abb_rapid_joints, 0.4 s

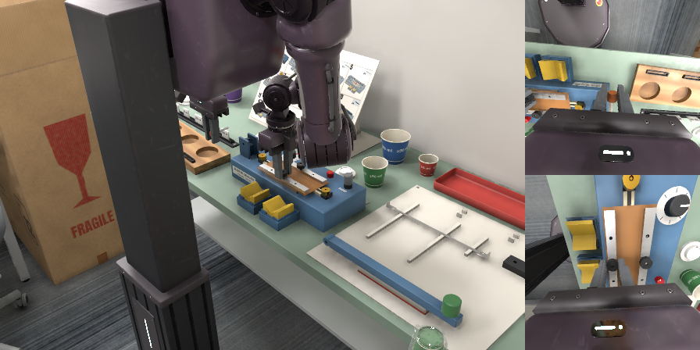R joints 12 -5 -48 77 -75 -84 -146, 302 87 91, 0 0 -100, 100 -2 0, 21. L joints 49 79 -96 125 -52 -31 122, 249 295 137, 0 0 -100, 5 100 0, 17. Torso joints 947. Base. Camera -478 -741 779, 56 65 -52, 73 -68 -6
T_ROB_R: MoveAbsJ [11.9,-4.7,-47.6,77.2,-75.1,-84.3,-146.4], vmax, fine, tool0;
T_ROB_R: g_MoveTo 20.6;
T_ROB_L: MoveAbsJ [48.7,78.8,-96.2,124.6,-52.3,-31.0,122.3], vmax, fine, tool0;
T_ROB_L: g_MoveTo 16.7;
Set_torso [946.9];
Set_base [0.0,0.0,0.0];

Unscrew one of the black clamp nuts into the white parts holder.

T_ROB_R: MoveAbsJ [11.5,-5.1,-46.8,77.4,-75.9,-85.1,-146.1], vmax, fine, tool0;
T_ROB_R: g_MoveTo 0.0;
T_ROB_L: MoveAbsJ [48.7,78.9,-96.2,124.8,-52.2,-31.1,122.3], vmax, fine, tool0;
T_ROB_L: g_MoveTo 0.0;
